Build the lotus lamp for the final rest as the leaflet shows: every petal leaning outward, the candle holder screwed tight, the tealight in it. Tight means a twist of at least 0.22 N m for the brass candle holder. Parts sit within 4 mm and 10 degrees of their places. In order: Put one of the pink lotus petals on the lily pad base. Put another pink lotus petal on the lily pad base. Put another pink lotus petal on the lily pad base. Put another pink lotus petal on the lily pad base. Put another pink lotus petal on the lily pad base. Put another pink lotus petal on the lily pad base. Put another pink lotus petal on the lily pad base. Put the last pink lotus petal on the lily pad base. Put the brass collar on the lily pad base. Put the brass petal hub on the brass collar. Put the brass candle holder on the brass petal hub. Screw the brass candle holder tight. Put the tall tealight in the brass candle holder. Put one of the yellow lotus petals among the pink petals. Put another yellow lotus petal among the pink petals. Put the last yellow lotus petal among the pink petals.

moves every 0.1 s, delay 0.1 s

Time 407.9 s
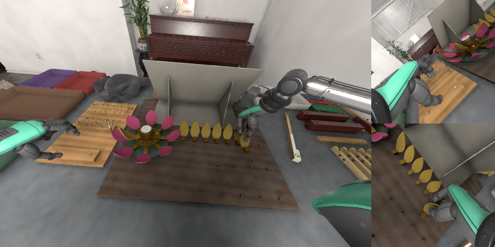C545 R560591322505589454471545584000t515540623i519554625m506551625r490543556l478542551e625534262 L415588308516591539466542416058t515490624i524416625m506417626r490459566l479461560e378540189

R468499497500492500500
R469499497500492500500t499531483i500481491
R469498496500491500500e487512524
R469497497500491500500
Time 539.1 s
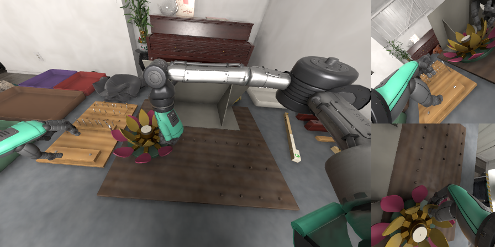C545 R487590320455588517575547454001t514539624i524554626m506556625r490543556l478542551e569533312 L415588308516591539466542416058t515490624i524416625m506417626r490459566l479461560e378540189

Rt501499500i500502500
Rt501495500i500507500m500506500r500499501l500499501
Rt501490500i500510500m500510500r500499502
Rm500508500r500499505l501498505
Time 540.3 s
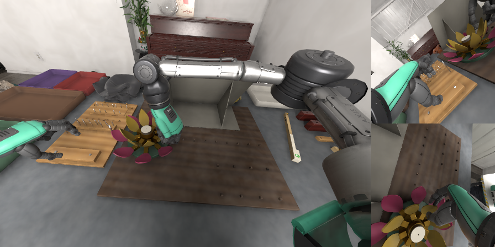C545 R488586320467593514584536459022t515528624i523566626m506565625r490540566l479539560e563529312 L415588308516591539466542416058t515490624i524416625m506417626r490459566l479461560e378540189

R502483497497498489500e482488500
R503481498497499491500e487483498
R503483498497500494500e492483497
R502486498e496487497
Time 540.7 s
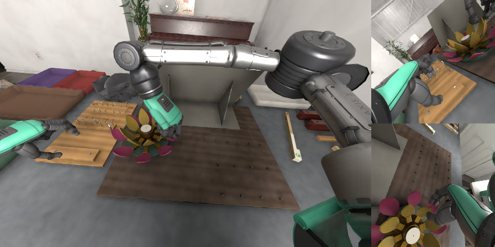C545 R490579318478597509588524460022t515528624i523566626m506565625r490540566l479539560e558524312 L415587308516591539466542416058t515490624i524416625m506417626r490459566l479461560e378540189

R502493499500500499500
R501497499
hold
hold
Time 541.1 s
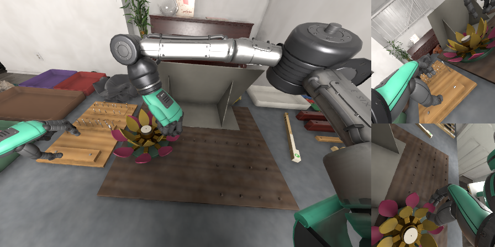C545 R490577318480598509589522459022t515528624i523566626m506565625r490540566l479539560e557521311 L415588308516591539466542416058t515490624i524416625m506417626r490459566l479461560e378540189

hold
R504493498500504500500t500495500i500505500m500505500e504492498 L500498499t500505500i500495500m500495500
R509487496500508500500t500489500i500511500m500511500e509483495 L499497499t500510500i500490500m500489500
R513481494500512500500t500485500i500515500m500516500e514484495 L498495498500499500500t500515500i500485500m500485500
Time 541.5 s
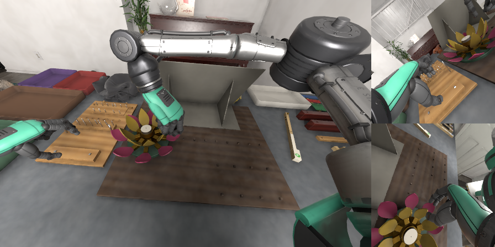C545 R491574317480598510587522456027t515526624i523568626m506568625r490540566l479539560e558519310 L415587308516591539466542416064t515492624i524413626m506414626r490459566l479461560e378540189

R515479492500515500500t500483500i500517500m500517500e517487494 L498494498t500517499i500487500m500483500
R516484490499516500500t500482500i500517500m500517500 L498496497t500513498i500491499m500488499
R516488490499517500500t500482500i500517500m500517500 L497495498i500494499
R517491491500517500500t500482499i500516499m500517500 L498495498
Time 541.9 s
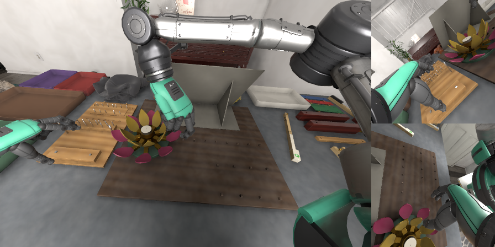C545 R498568314483598514575522438070t515504625i524590626m506590625r490540566l479539560e565514309 L413586307515591540467542416096t515511623i524398626m506395625r490459566l479461560e379540188

R517495491500517500500t500486498i500512498m500514500 L499495498m500499500
R517496490499517500500 L498494498
R516496490499517500500t500497499i500503499e520499494 L498494497
R515496491500516500500e520496492 L498495497
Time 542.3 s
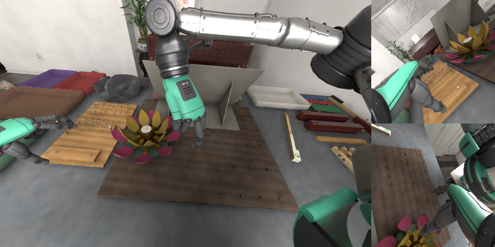C545 R505565310486598517556522420096t515488623i524605624m506606625r490540566l479539560e574514307 L412583307515591540467542416096t515513623i524396625m506394625r490459566l479461560e379540186

R515495491500516499500 L498495498
R515495490499517499500 L498495499
R515495490499517500500 L498493499
R516496490500517500500 L498494498
